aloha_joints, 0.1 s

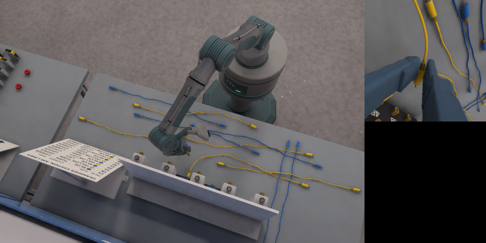R joints 1 49 68 12 82 -67, 641 44 80, -31 22 -93, -83 42 37, 10. Torso joints 85. Base. Camera 946 328 1437, -27 -26 -93, -60 80 -5
[0.014, 0.857, 1.184, 0.215, 1.427, -1.171, 0.11, 0.085, 0.000, 0.000, 0.000]

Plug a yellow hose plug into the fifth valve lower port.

[0.038, 0.852, 1.193, 0.282, 1.389, -1.050, 0.00, 0.085, 0.000, 0.000, 0.000]
